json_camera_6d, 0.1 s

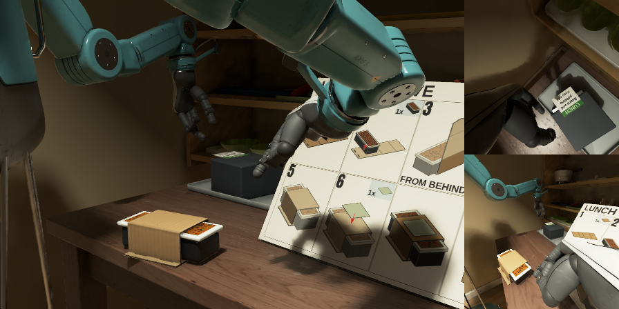R 40 23 710, -63 75 21, 10 -19 98, 0, tips 21 44 80, 17 48 124, 6 44 74. L -58 -60 1169, 52 76 -39, 46 -64 -61, 22, tips 15 -21 124, 15 -72 125, 6 -44 74. Base. Camera 310, -1 -98 -19
{"right": {"position": [0.040, 0.023, 0.710], "rotation": [-0.771, -0.635, -0.047, 0.099, -0.192, 0.976], "gripper": 0.000, "thumb": [0.021, 0.044, 0.080], "index": [0.017, 0.048, 0.124], "middle": [0.006, 0.044, 0.074]}, "left": {"position": [-0.058, -0.060, 1.169], "rotation": [0.715, -0.140, 0.685, 0.464, -0.638, -0.615], "gripper": 0.022, "thumb": [0.015, -0.021, 0.124], "index": [0.015, -0.072, 0.125], "middle": [0.006, -0.044, 0.074]}, "base": [0.000, 0.000, 0.000]}

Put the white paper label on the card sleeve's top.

{"right": {"position": [0.040, 0.023, 0.709], "rotation": [-0.771, -0.636, -0.047, 0.099, -0.192, 0.976], "gripper": 0.000, "thumb": [0.021, 0.044, 0.080], "index": [0.017, 0.048, 0.125], "middle": [0.006, 0.044, 0.075]}, "left": {"position": [-0.060, -0.061, 1.206], "rotation": [0.553, -0.171, 0.815, 0.474, -0.740, -0.477], "gripper": 0.022, "thumb": [0.014, -0.021, 0.124], "index": [0.015, -0.072, 0.125], "middle": [0.006, -0.044, 0.075]}, "base": [0.000, 0.000, 0.000]}
